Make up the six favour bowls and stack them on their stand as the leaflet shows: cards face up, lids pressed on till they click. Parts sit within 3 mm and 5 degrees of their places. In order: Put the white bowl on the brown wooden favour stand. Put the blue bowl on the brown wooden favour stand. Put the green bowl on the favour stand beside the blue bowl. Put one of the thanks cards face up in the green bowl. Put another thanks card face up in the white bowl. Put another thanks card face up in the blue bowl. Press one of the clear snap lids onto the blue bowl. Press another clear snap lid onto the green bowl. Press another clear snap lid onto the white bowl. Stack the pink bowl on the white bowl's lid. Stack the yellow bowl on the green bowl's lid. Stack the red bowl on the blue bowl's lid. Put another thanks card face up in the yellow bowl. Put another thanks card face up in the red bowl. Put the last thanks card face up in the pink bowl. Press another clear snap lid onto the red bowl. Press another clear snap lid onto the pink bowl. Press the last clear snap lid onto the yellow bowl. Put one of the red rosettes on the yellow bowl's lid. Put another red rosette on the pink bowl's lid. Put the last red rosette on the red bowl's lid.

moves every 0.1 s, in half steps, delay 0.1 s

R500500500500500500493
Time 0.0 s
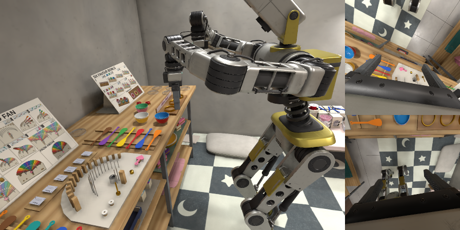C525 R525556507500600500505500600110e553534565 L495574439500600500495500400110e526532375

R494506495 L504502493500498500500
R488516487e499490496 L512506478500494500500
R473534473e492482488 L524512453500488500500
R458552458e486476479 L535518429500480500500
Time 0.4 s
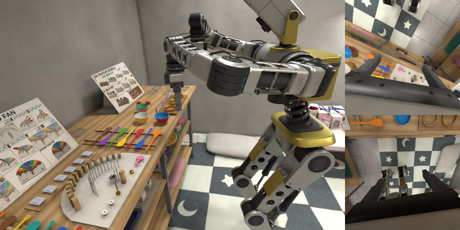C525 R522560504501600500505500600103e552532564 L498575434500600500499500400110e528533370

R447566449500502500500e472486469 L543522414500476500500
R444570446e461506459 L547524407500474500500
R444572444e455520455 L549524404499474498500
R444572444 L549524404499474498500
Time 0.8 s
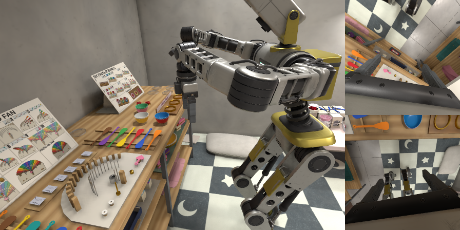C525 R510575493501600500506500600103e544532555 L507580415499600500518500402110e539536351

R442572444499502502500 L549524406499474498500
R442574444 L551524406499474498500
R444574444 L549524404500474500500
R443572442 L549524404500474500500
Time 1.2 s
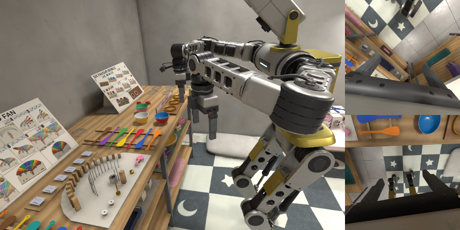C525 R498590482501600500507500600103e535538543 L518585395500600500536500407110e557541335

R444572446 L549524404499472498500
R449572448500502500500 L549522406499474498500
R462564463 L549522406500474500500
R479550479 L549524404500474500500
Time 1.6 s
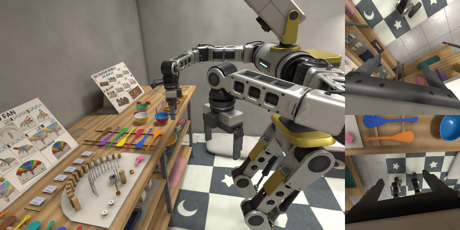C525 R488605471501600501508499600103e529546530 L528590374500600501554501416110e581546326

R494530493499500502500 L547524407498474499500
L547522411498474499500
Re499500502 L539518426500480500500e580514503
R500500500e498498501 L526514448500486500500e554514505
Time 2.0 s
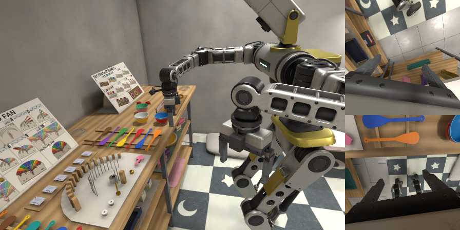C525 R487609471500600500508500600103e529548529 L537595356500600501568501427110e602548324

L514508471499492498500
hold
hold
hold
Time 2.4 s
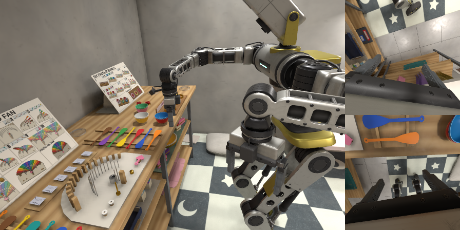C525 R487609471500600500508500600103e529548529 L539596352500600500571500429110e605549325

B503500500
B512500501
B525500502
B537500503
L496500501500500500500 B547500504
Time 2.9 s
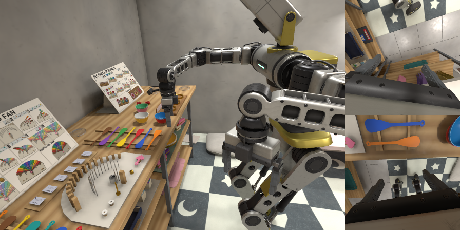C525 R480608471500600500507500600103e519548529 L533596352500600500571500430110e597549325

L498500501 B556500505
B562500505
B565501505
B566501506
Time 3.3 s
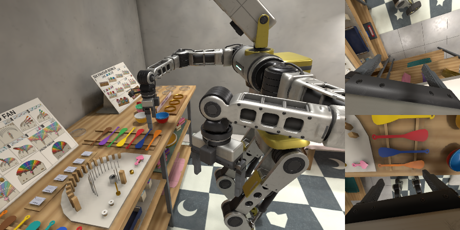C525 R456609470500600500506500600103e493548529 L510596352500600500572500431110e573549326

B564500506
B560500505
B554500504
B546500504
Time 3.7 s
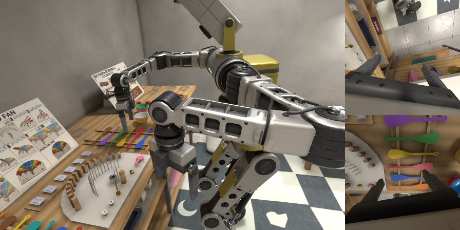C525 R428609469500600500504500600103e466548528 L484596352500600500573500432110e549549327

B536500503
B524500502
B512500501
B503500496
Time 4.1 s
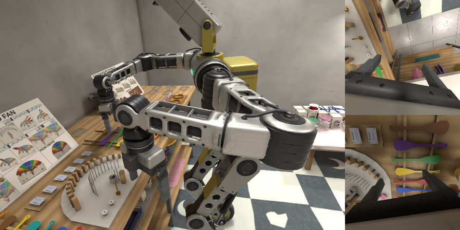C525 R414609468500600500504500600103e454548528 L471596351500600500574500432110e539549327

B499500484
B499500469
R499500502 B499500455
B500500444
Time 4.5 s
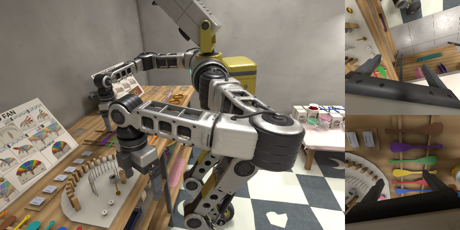C525 R416609475500600500510500600103e460548535 L465596356500600500569500428110e529549327

R501500502 L499500503 B500500435
R501500502 B500500429
L498500501 B499500425
B499501426
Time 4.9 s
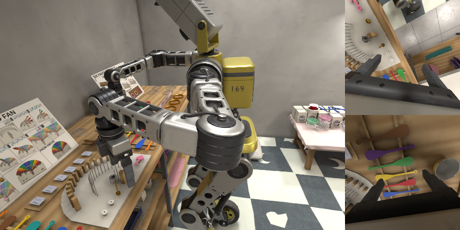C525 R422609499500600500529500596103e478548549 L447596372500600500554500416110e502549332

B499501430
B499500436
B499500445
B499500457
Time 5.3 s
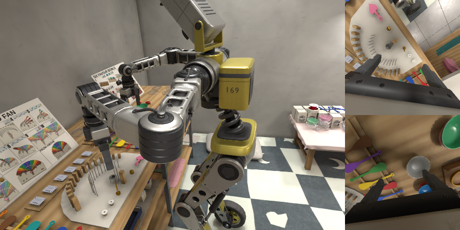C525 R434609522500600500548500588103e498548559 L433596392500600500536500407110e480549341

R499500499 B500500471
L500500497 B500500486
R497500497 L503500497
hold
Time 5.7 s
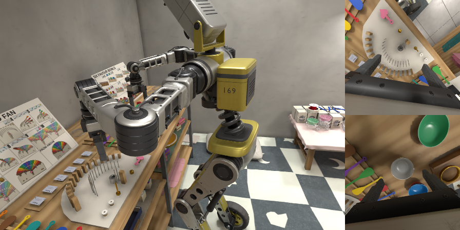C525 R439609529500600500554500584103e503548561 L428596400500600500529500404110e474549344

hold
L499500501
hold
hold
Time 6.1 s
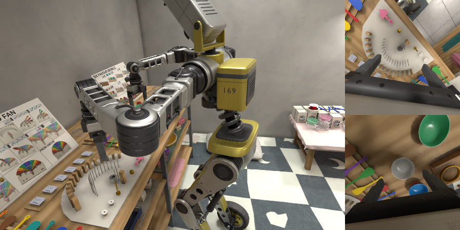C525 R439609529500600500554500584103e503548560 L429596399500600500529500404110e474549344

R501500501
R501500504
R501500504500502500500
hold
hold
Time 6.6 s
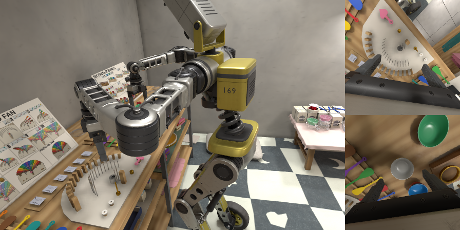C525 R439609529500600500555500584103e504548561 L429596399500600500529500404110e474549344

hold
hold
R500516497
R501534496
R501558496
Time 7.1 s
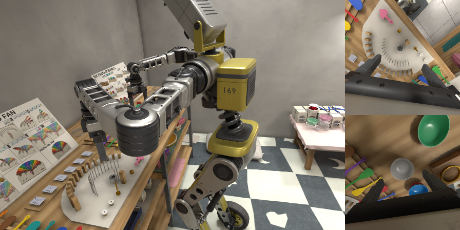C525 R439612529500600500555500584103e503549561 L429596399500600500529500404110e474549344

R501570499
R501562499
R500538500
R500518500
